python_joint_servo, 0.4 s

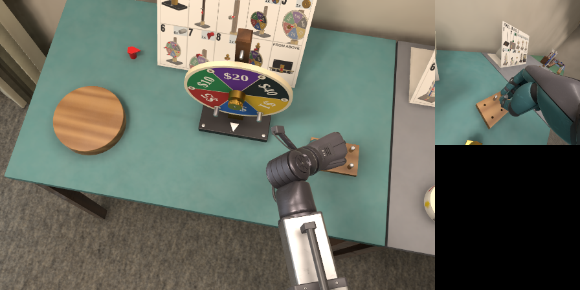R joints -3 86 101 131 68 -85, 724 -99 147, 28 -14 -95, 23 -95 21, 4, tips 15 38 122, 24 56 121, 6 57 122, -8 29 65, -17 31 58. Torso joints 703. Base. Camera 422 194 1131, 32 -3 -95, -11 -99 0
arm.servo_j([-0.052, 1.496, 0.101, 2.283, 1.190, -1.492])
arm.gripper.move(0.004)
arm.move_thumb(0.015, 0.038, 0.122)
arm.move_index(0.024, 0.056, 0.121)
arm.move_middle(0.006, 0.057, 0.122)
arm.move_ring(-0.008, 0.029, 0.065)
arm.move_little(-0.017, 0.031, 0.058)
torso.move(0.703)
base.move(0.000, 0.000, 0.000)

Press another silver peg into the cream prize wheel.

arm.servo_j([-0.195, 1.492, 0.088, 2.017, 1.146, -1.196])
arm.gripper.move(0.000)
arm.move_thumb(0.016, 0.045, 0.119)
arm.move_index(0.023, 0.054, 0.121)
arm.move_middle(0.005, 0.053, 0.120)
arm.move_ring(-0.008, 0.029, 0.064)
arm.move_little(-0.016, 0.031, 0.058)
